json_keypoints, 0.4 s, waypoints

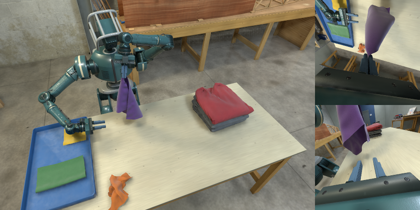R 419 -143 933, -4 98 -17, 100 4 0, 32. L 400 45 1285, 39 -20 -90, 8 98 -19, 2. Base. Camera 1326 -28 1938, -68 20 -70, 29 96 0
{"right": {"points": [424.6, -260.7, 953.8, 393.4, -143.8, 932.7, 445.6, -141.5, 932.9]}, "left": {"points": [353.7, 69.1, 1392.8, 401.0, 55.3, 1282.8, 399.3, 33.9, 1286.9]}, "base": [0.0, 0.0, 0.000]}

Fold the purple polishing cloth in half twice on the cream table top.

{"right": {"points": [424.9, -260.9, 953.7, 393.7, -144.0, 932.6, 445.9, -141.7, 932.9]}, "left": {"points": [353.7, 69.1, 1393.0, 400.9, 54.5, 1283.3, 399.3, 34.9, 1287.0]}}
